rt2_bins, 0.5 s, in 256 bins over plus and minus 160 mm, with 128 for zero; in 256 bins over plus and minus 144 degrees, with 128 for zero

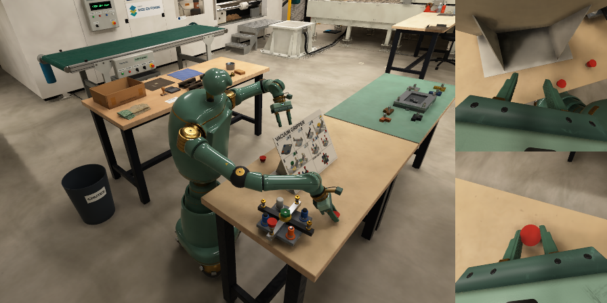R 780 -257 23, 58 8 -81, 14 -99 0, 35. L 457 191 196, 37 -43 -82, -75 -66 0, 52. Base. Camera 710 -1238 953, -33 77 -55, 93 37 -5

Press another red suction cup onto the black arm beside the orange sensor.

0 128 128 137 128 128 128 199 128 128 128 128 128 128 133 128 128 128
